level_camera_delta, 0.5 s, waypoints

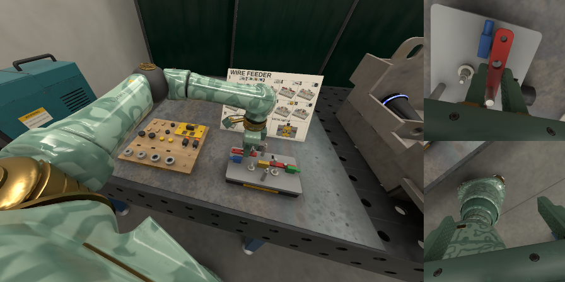R 306 161 15, 0 100 0, 82 0 -57, 110. L 129 395 353, -1 100 0, 22 0 97, 19. Base. Head 35 44. Camera 493, 0 70 72, 100 0 0

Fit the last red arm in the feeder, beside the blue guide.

R499500500 L503508498500502499491 B500500500
